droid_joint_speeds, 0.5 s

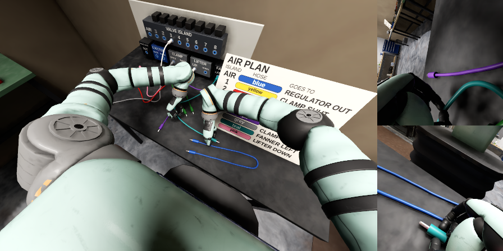R joints 88 -4 -96 53 -99 113 38, 336 73 0, 7 -30 -95, -100 -4 -7, 7, tips 15 26 91, 15 54 91, 5 37 62. L joints 50 61 -56 100 150 -136 -117, 353 269 23, -10 -37 -92, 88 -46 8, 0, tips 14 -30 91, 16 -44 92, 5 -38 53. Torso joints 275. Base. Head 30 56. Camera 101 37 536, 40 28 -87, 50 -87 -5

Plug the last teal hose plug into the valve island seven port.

[0.00, 0.00, 0.00, 0.00, 0.00, 0.00, 0.00, 1.00, 0.000, 0.008, 0.000, 0.003, -0.010, 0.000, 0.000, 0.000, 0.000, 0.00, 0.00, 0.00, 0.00, 0.00, 0.00, 0.00, 1.00, 0.000, 0.000, 0.000, 0.000, 0.000, 0.000, 0.000, 0.000, 0.000, 0.000, 0.000, 0.000, 0.000, 0.00, 0.00]
